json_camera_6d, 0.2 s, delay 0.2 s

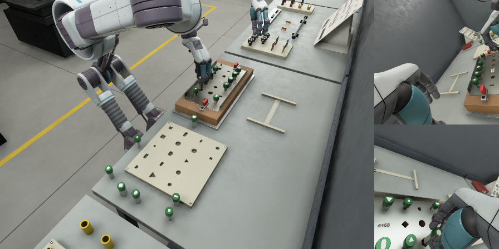R 60 -208 1058, 1 72 69, 42 62 -66, 13, tips 21 42 153, 34 73 155, 8 77 154. L 358 -474 1225, 7 93 36, -14 -35 92, 50, tips 21 -23 154, 30 -93 154, 6 -93 154. Base. Camera 1567, 0 -70 -71
{"right": {"position": [0.060, -0.208, 1.058], "rotation": [0.906, -0.303, 0.297, 0.424, 0.623, -0.657], "gripper": 0.013, "thumb": [0.021, 0.042, 0.153], "index": [0.034, 0.073, 0.155], "middle": [0.008, 0.077, 0.154]}, "left": {"position": [0.358, -0.474, 1.225], "rotation": [-0.987, 0.121, -0.108, -0.144, -0.352, 0.925], "gripper": 0.050, "thumb": [0.021, -0.023, 0.154], "index": [0.030, -0.093, 0.154], "middle": [0.006, -0.093, 0.154]}, "base": [0.000, 0.000, 0.000]}

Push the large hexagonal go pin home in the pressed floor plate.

{"right": {"position": [0.062, -0.204, 1.065], "rotation": [0.889, -0.309, 0.338, 0.458, 0.613, -0.644], "gripper": 0.000, "thumb": [0.023, 0.058, 0.148], "index": [0.032, 0.064, 0.152], "middle": [0.008, 0.069, 0.151]}, "left": {"position": [0.358, -0.474, 1.225], "rotation": [-0.987, 0.121, -0.108, -0.144, -0.352, 0.925], "gripper": 0.049, "thumb": [0.021, -0.023, 0.154], "index": [0.030, -0.093, 0.154], "middle": [0.006, -0.093, 0.154]}, "base": [0.000, 0.000, 0.000]}
